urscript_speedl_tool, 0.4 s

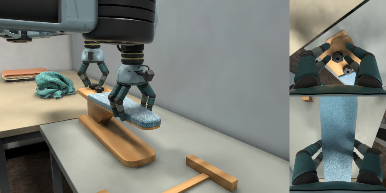R -31 203 617, 0 100 0, -84 0 -54, 62, tips 19 -39 131, 19 40 131, -19 43 131, -19 -43 131. L -197 180 903, 0 100 0, 100 0 0, 36, tips 18 26 131, 19 -26 131, -19 -26 131, -19 26 131. Base. Camera 1115, 0 25 97, 100 -1 0

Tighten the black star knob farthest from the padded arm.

speedl(in_tool([0.000, 0.000, 0.000, 0.00, 0.00, 0.00]), a=5) # right
rq_move(146) # right
set_thumb([0.000, 0.000, 0.000]) # right
set_index([0.000, 0.000, 0.000]) # right
set_middle([0.000, 0.000, 0.000]) # right
set_ring([0.000, 0.000, 0.000]) # right
speedl(in_tool([-0.001, -0.002, 0.008, 0.00, 0.00, 0.00]), a=5) # left
rq_move(176) # left
set_thumb([0.000, 0.008, 0.001]) # left
set_index([0.000, -0.011, 0.002]) # left
set_middle([0.000, -0.012, 0.002]) # left
set_ring([0.000, 0.011, 0.002]) # left
set_base([0.000, 0.000, 0.000])
